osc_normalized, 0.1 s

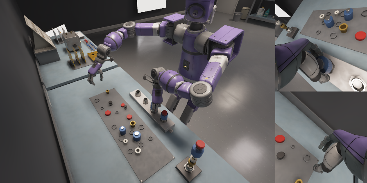R 591 -301 162, 0 0 -100, 98 17 0, 50, tips 15 14 124, 24 79 125, 6 79 125, -10 40 66. L 352 55 81, -14 -20 -97, -55 -80 24, 59, tips 15 -9 124, 23 -84 125, 6 -84 126, -10 -40 66. Base. Camera 814 573 789, -41 -64 -65, -83 55 -2

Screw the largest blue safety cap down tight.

[0.000, 0.000, 0.000, 0.000, 0.000, 0.000, -0.05, 0.000, 0.000, 0.000, 0.000, 0.000, 0.000, 0.000, 0.000, 0.000, 0.000, 0.000, 0.000, 0.000, 0.000, 0.000, 0.000, 0.000, 0.000, -0.08, -0.001, -0.037, 0.000, 0.000, 0.032, 0.000, 0.000, 0.027, -0.006, 0.000, 0.000, 0.000, 0.000, 0.000, 0.000]
